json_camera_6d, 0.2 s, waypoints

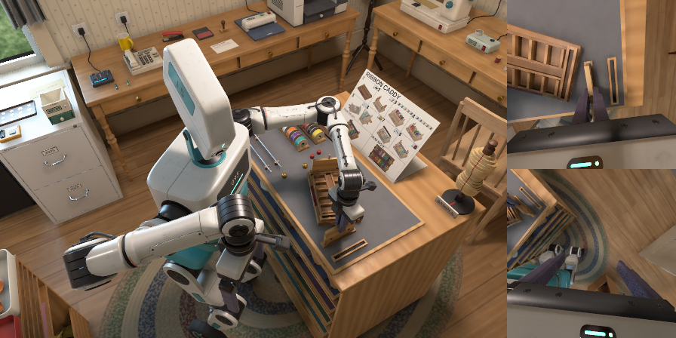R -16 253 843, 6 66 75, -41 70 -59, 128. L 308 206 1303, 6 66 75, 47 64 -61, 9. Base. Camera 1212, -6 -66 -75
{"right": {"position": [-0.016, 0.253, 0.843], "rotation": [0.912, 0.269, -0.309, -0.406, 0.700, -0.587], "gripper": 0.128}, "left": {"position": [0.308, 0.206, 1.303], "rotation": [0.883, -0.382, 0.273, 0.467, 0.644, -0.606], "gripper": 0.009}, "base": [0.000, 0.000, 0.000]}

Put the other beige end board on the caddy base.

{"right": {"position": [-0.016, 0.252, 0.842], "rotation": [0.912, 0.269, -0.309, -0.406, 0.700, -0.587], "gripper": 0.128}, "left": {"position": [0.308, 0.179, 1.284], "rotation": [0.901, -0.351, 0.254, 0.431, 0.661, -0.614], "gripper": 0.000}, "base": [0.000, 0.000, 0.000]}
